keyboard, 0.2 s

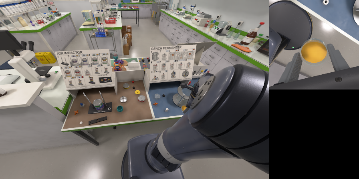R 322 494 276, 0 100 0, 57 0 82, 53. Base. Head -6 49. Camera 751, 0 75 66, 100 0 0

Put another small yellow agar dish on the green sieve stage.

> x4 B 5 35 -0.1
